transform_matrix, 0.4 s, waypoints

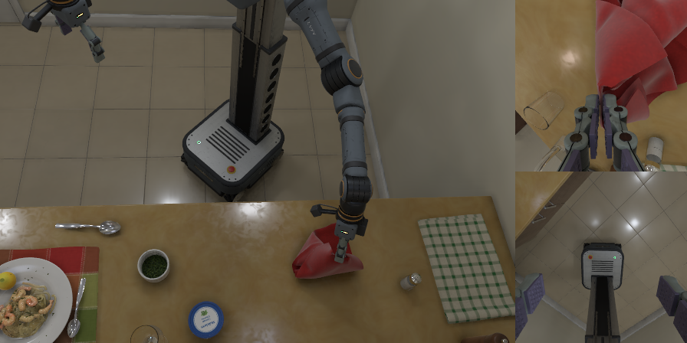R 607 27 502, 0 0 -100, 0 -100 0, 106. L 460 781 172, 32 32 -89, -88 -24 -40, 4. Camera 918 759 1295, -39 -24 -89, -66 75 8
right matrix: 1.000 0.001 -0.002 0.607 0.001 -1.000 -0.002 0.027 -0.002 0.002 -1.000 0.502; gripper: 0.106
left matrix: 0.345 -0.882 0.322 0.460 -0.916 -0.242 0.319 0.781 -0.203 -0.405 -0.892 0.172; gripper: 0.004

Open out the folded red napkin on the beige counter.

left matrix: 0.345 -0.882 0.321 0.460 -0.916 -0.242 0.319 0.781 -0.203 -0.404 -0.892 0.172; gripper: 0.000
